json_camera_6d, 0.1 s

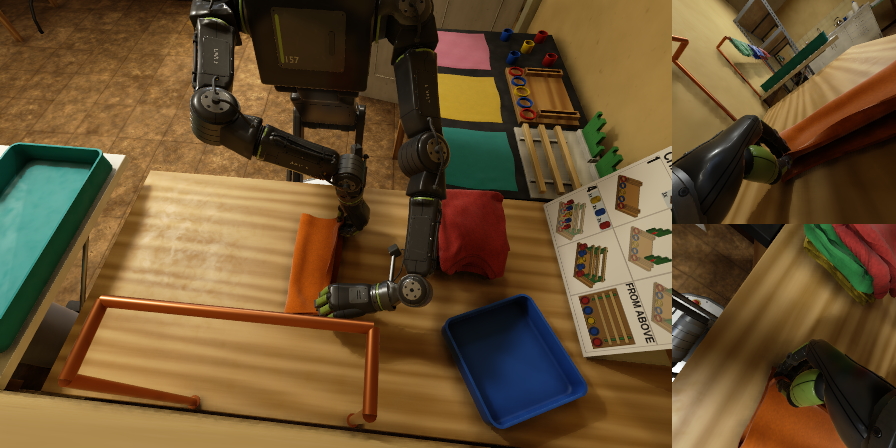R 14 -12 926, -53 34 78, 82 42 38, 0, tips 14 46 122, 24 55 125, 4 57 125, -13 52 122, -28 53 109. L -21 192 804, -48 46 75, 88 23 42, 0, tips 16 -45 122, 19 -59 126, 4 -56 124, -12 -52 122, -28 -54 109. Base. Camera 812, 0 -52 -86
{"right": {"position": [0.014, -0.012, 0.926], "rotation": [0.199, -0.839, 0.506, 0.824, 0.423, 0.377], "gripper": 0.000, "thumb": [0.014, 0.046, 0.122], "index": [0.024, 0.055, 0.125], "middle": [0.004, 0.057, 0.125], "ring": [-0.013, 0.052, 0.122], "little": [-0.028, 0.053, 0.109]}, "left": {"position": [-0.021, 0.192, 0.804], "rotation": [-0.024, -0.859, 0.511, 0.879, 0.226, 0.421], "gripper": 0.000, "thumb": [0.016, -0.045, 0.122], "index": [0.019, -0.059, 0.126], "middle": [0.004, -0.056, 0.124], "ring": [-0.012, -0.052, 0.122], "little": [-0.028, -0.054, 0.109]}, "base": [0.000, 0.000, 0.000]}

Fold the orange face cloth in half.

{"right": {"position": [0.014, -0.013, 0.926], "rotation": [0.199, -0.840, 0.505, 0.830, 0.418, 0.368], "gripper": 0.000, "thumb": [0.019, 0.067, 0.111], "index": [0.020, 0.039, 0.118], "middle": [0.004, 0.050, 0.121], "ring": [-0.013, 0.050, 0.121], "little": [-0.028, 0.052, 0.109]}, "left": {"position": [-0.021, 0.191, 0.803], "rotation": [-0.024, -0.856, 0.516, 0.881, 0.227, 0.416], "gripper": 0.000, "thumb": [0.018, -0.067, 0.111], "index": [0.019, -0.040, 0.118], "middle": [0.005, -0.049, 0.121], "ring": [-0.012, -0.052, 0.122], "little": [-0.028, -0.055, 0.109]}, "base": [0.000, 0.000, 0.000]}
